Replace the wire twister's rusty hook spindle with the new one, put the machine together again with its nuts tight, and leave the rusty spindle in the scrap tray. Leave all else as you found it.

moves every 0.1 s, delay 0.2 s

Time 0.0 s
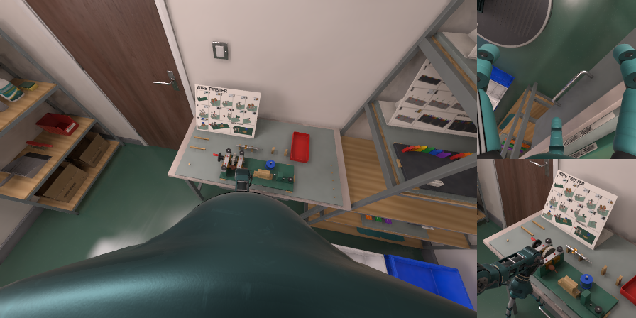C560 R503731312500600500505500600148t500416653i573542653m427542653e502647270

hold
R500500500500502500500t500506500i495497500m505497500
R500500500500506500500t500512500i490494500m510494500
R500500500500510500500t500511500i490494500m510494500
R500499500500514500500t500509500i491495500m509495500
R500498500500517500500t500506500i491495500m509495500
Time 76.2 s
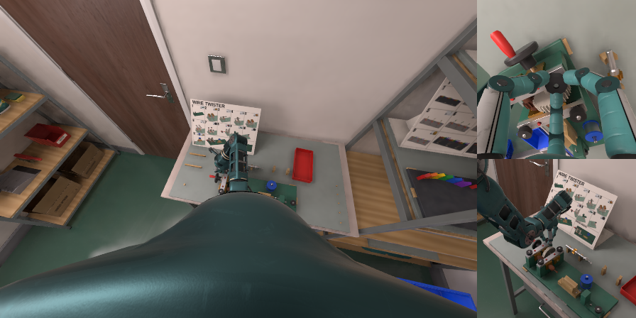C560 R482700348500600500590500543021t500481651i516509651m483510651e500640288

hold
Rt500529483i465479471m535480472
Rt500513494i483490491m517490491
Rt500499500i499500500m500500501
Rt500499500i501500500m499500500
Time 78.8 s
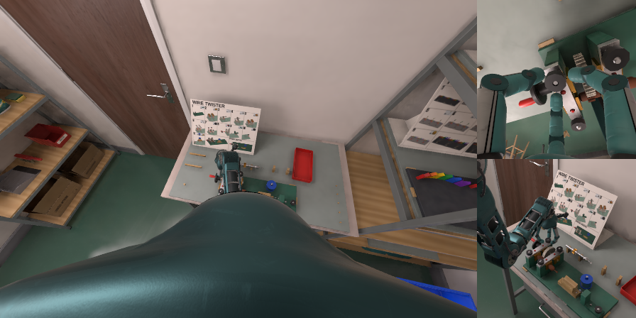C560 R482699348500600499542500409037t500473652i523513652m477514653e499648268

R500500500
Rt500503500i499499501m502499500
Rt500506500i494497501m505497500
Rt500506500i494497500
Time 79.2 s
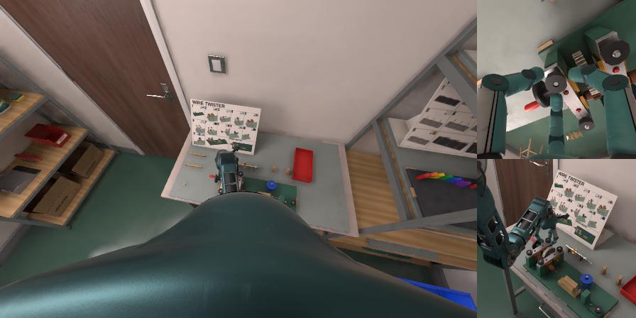C560 R482699348500600500534500406038t500473653i523514652m477514653e499648267

Rt500506500i494497500m505497500
Rt500502499i498499499
Rt500511495i487492493m512493494
Rt500521489i474485483m525486484
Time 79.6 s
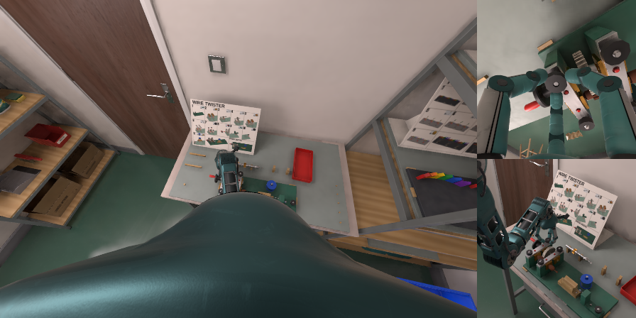C560 R482699348500600500534500406027t500478653i519511653m481511653e499648267

Rt500523487i472484481m527485481
Rt500523487i472484481
R500498500500494500500t500524487i472484480m527485481
R500497500500485500500t500525486i471483479m528484480
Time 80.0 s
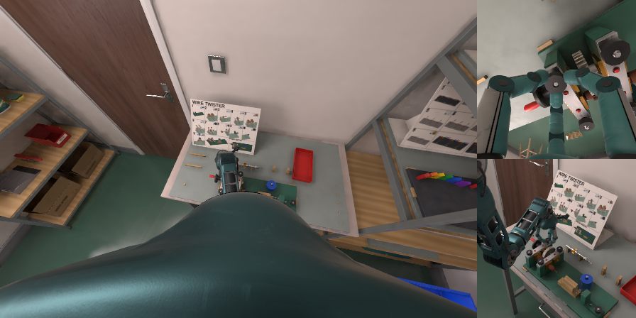C560 R482699348500600500534500406022t500480652i517510652m484509652e499648267

R500497500500474500500t500527484i469482476m530483477
R500498500500463500500t500530482i465480472m533481473
R500498500500457500500t500533478i462478467m536479468
R500497500500456501500t500534477i461477465m538478466
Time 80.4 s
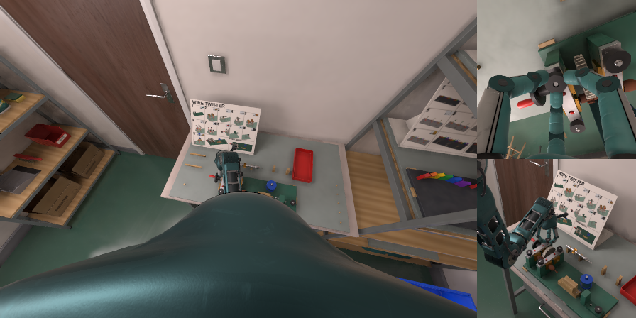C560 R482699348501600500554499416022t500480652i517510652m484509651e499647268

R500497500499456501500i461477465m537478467
R499497500499456500500
R499497500500456500500
R499497499500456500500
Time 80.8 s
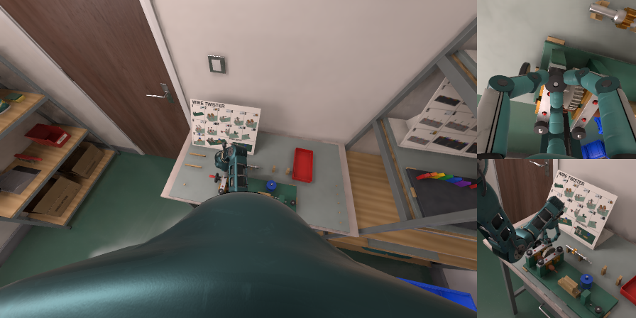C560 R482699348500600500594500465021t500480652i516509651m485509651e500645276

R499497499500457500500
R499498499499458500500
R499498499499471500500
R499497499499488500500
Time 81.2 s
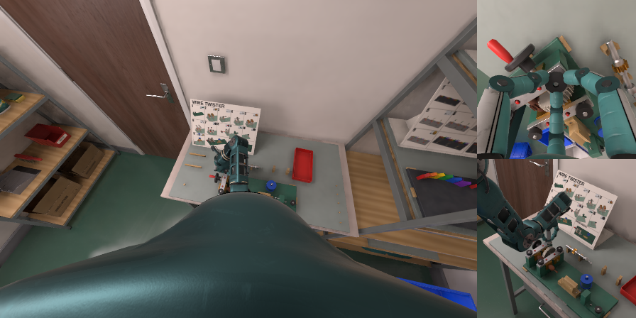C560 R482699348500600501596499529021t500480652i516509651m485509651e500641287

hold
Rt500534477i461476464m537478466
Rt500530481i465479471m533480472
Rt500514494i484490491m516491491
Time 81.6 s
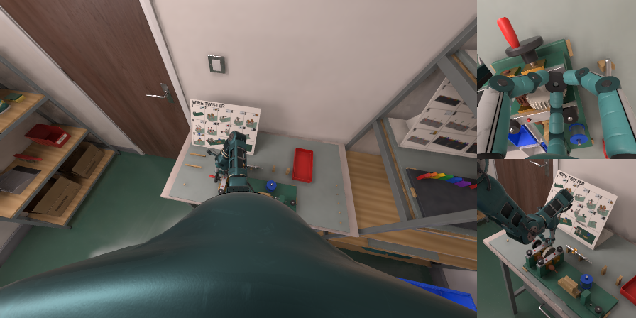C560 R482699348500600499585501553021t500480652i516509651m484509651e499638291

Rt500499500i500500501m500500501
Rt500499500i501500500m499500500
Rt500499499i501500499m499500499
Rt500498500i501500499m499500499
Rt500496500i503502499m497502499
R500501499t500495501i505503500m495503500
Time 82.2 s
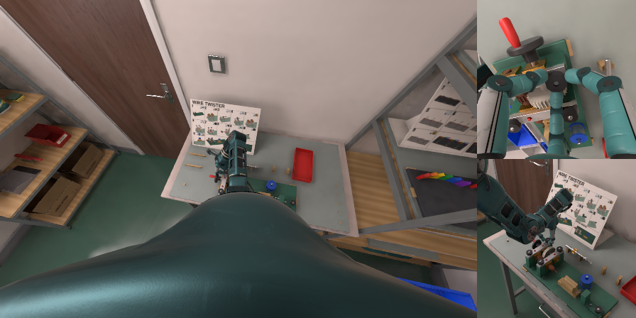C560 R482699348500600500585500553027t500478652i519511653m482511652e499638292

Rt500496500i505503500m494503500
hold
R500500500500501500500i501501500m498501500
R500500500500516500500t500499500
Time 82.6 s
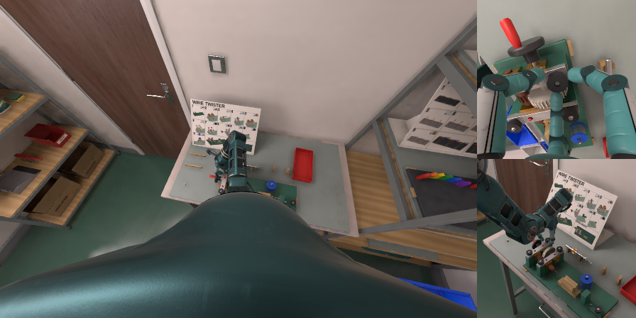C560 R482699348500600499585500553037t500473652i523513652m477513652e500638292

R501500500501535499500
R501500500501546499500
R500500500500548500500
R500500499500548501500
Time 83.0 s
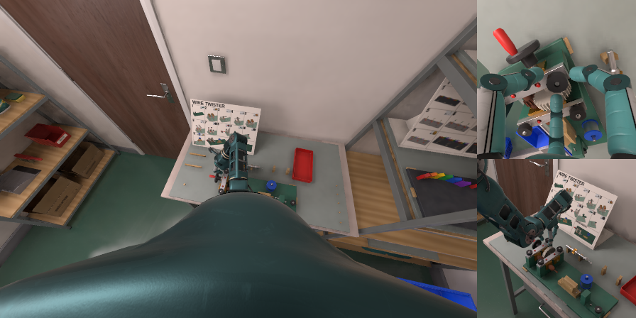C560 R482699348501600500595499530040t500472652i525514652m475514652e500641287

R500500500501547500500
R500501500501536500500
R500502499501521500500
R499501492500513500500
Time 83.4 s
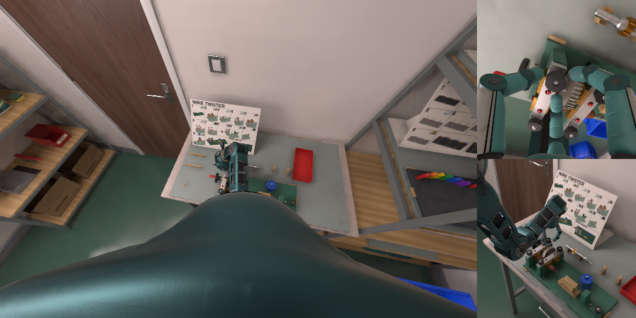C560 R482699349500600499592499460040t500472652i525514652m475514652e500645276

R497500486500511500500
R496500490500508500500
R496500502
R496500510
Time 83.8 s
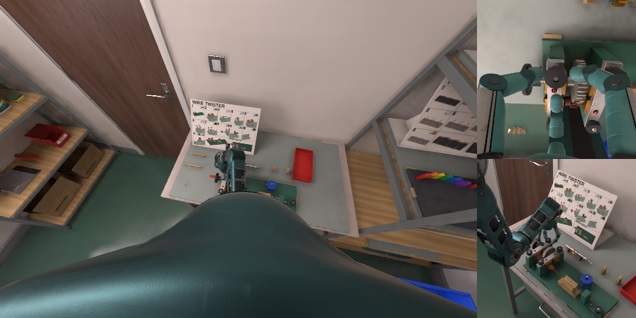C560 R481699345500600499578500438040t500472652i525514652m475514652e500647269

R496501512
R496500513
R496500513
R501500507i498499500m500500501
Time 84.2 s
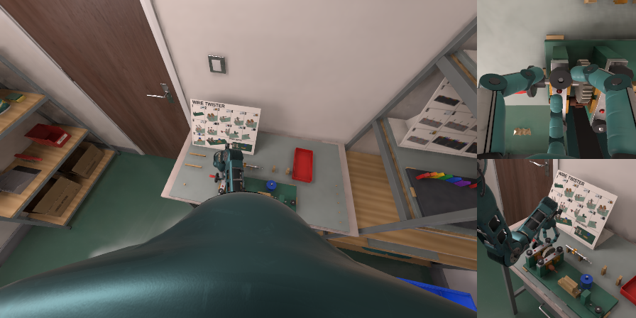C560 R480699348500600499576500435041t500472652i526515652m475514652e499647271

R507499500
R511499497
R512500496
R512500498
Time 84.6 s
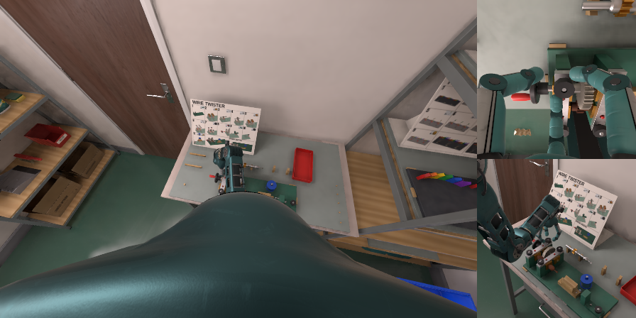C560 R480699351500600499577500436040t500472652i524514652m475514653e500646274

R511500498
R505500496
R497500493
R493500491
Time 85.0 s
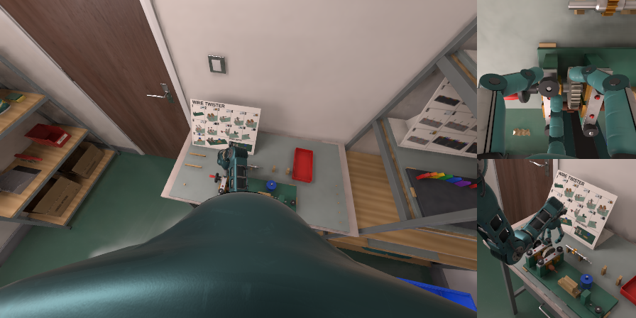C560 R485699350500600500577500436040t500472652i524514652m475514653e501646273

R492500490
R492500490
R492500490t500502500
R494500497
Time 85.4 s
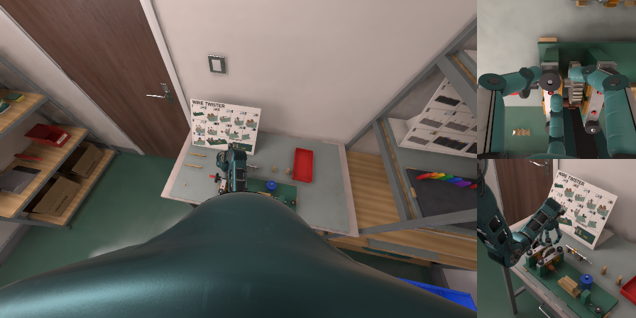C560 R483699347500600500577500436041t500470653i524514652m475514653e500647270

R495500507
R496500512
R496500513
R496500512
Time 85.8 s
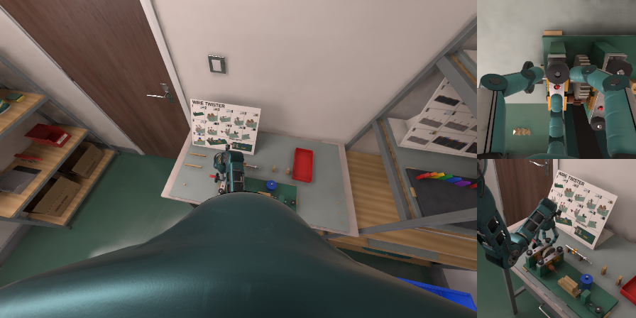C560 R480699346500600499577500436040t500472653i524514653m475514653e500647269

R496500511
R501500506
R508500501
R512500498
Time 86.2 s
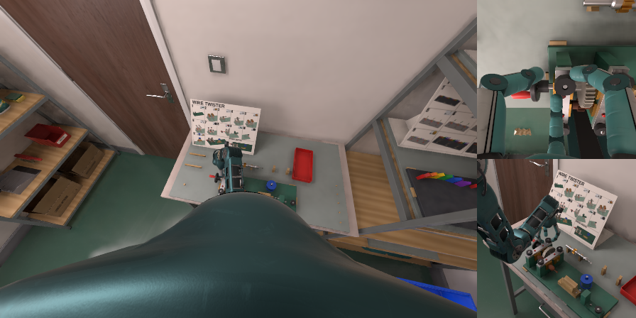C560 R479699350500600499577500436040t500472653i525514653m475514653e499646274

R512500497
R512500498m501499499
R512500498
R506500496
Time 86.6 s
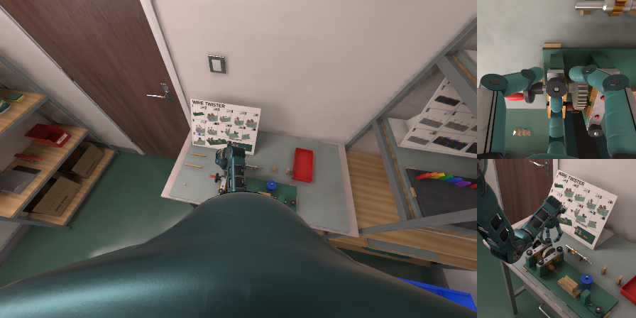C560 R483699351500600499577500436040t500472653i524514653m474515653e500646274

R498500493
R493499491
R491500489
R491500489
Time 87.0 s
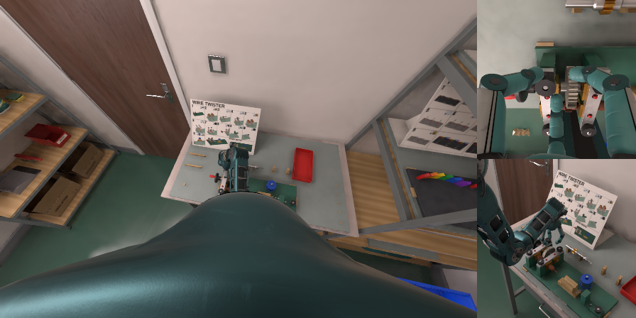C560 R485699349500600500577500436040t500472653i524514653m476514652e501647272

R491500490t500502499
R494500493
hold
hold
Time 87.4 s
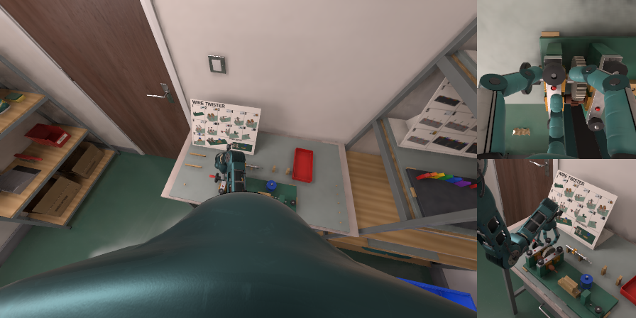C560 R482699345500600500577500436040t500471653i524514653m476514652e500648268

hold
hold
R497499507
R495499514
